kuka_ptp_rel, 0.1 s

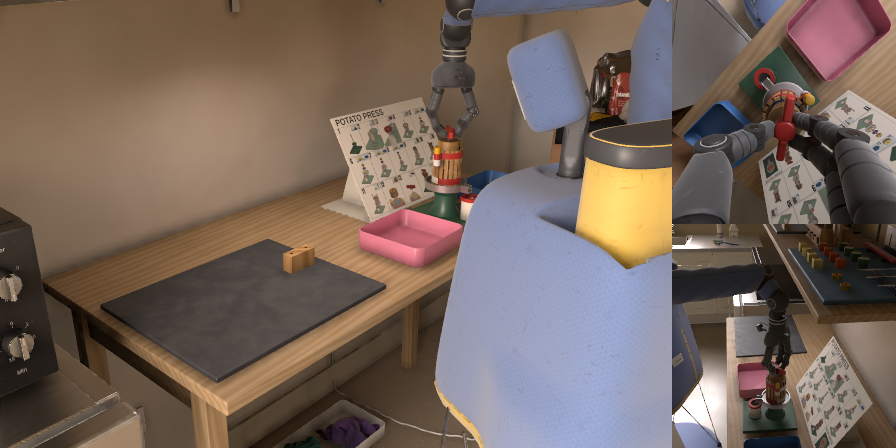R joints 154 30 -128 108 -75 49 91, 649 -191 249, 0 -1 -100, 42 91 -1, 16, tips 0 -22 176, 15 18 178, -15 15 178. Torso joints 396. Base. Camera -702 816 645, 83 -41 -37, -45 -90 0

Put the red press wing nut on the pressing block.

PTP_REL {A1 -0.21, A2 0.08, A3 0.34, A4 -0.12, A5 -0.48, A6 -0.09, A7 3.59}
GRIP(1.3)
